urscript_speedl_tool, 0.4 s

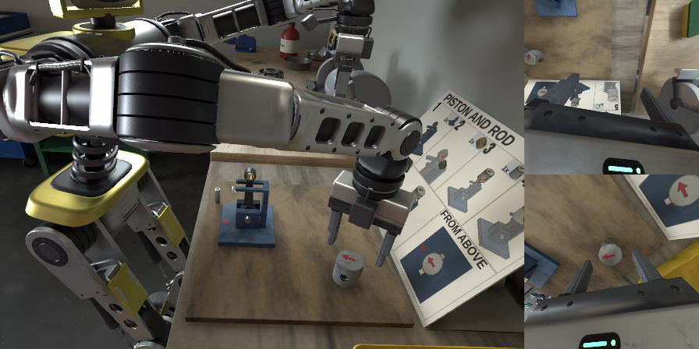R 182 382 396, 0 100 0, 85 0 -53, 72. L 181 217 690, 0 100 0, 21 0 98, 110. Base. Camera 471, 4 53 84, 100 -7 0

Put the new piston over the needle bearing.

speedl(in_tool([0.000, -0.002, 0.002, 0.00, 0.00, 0.00]), a=5) # right
rq_move(88) # right
speedl(in_tool([0.000, 0.000, 0.000, 0.00, 0.00, 0.00]), a=5) # left
rq_move(0) # left
set_base([0.000, 0.000, 0.000])
